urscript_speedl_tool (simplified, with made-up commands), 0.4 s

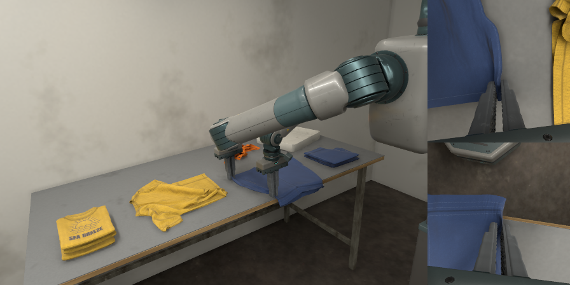R 204 651 1105, 3 100 2, -88 4 -48, 7. L 35 651 1287, 4 100 2, -88 4 -48, 9. Base. Camera 665, -3 34 94, 100 8 0

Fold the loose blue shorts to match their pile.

right: speedl(in_tool([0.000, -0.002, 0.000, 0.00, 0.00, 0.00]), a=5)
right: rq_move(240)
left: speedl(in_tool([0.002, -0.002, 0.000, 0.00, 0.00, 0.00]), a=5)
left: rq_move(247)
set_base([0.000, 0.000, 0.000])
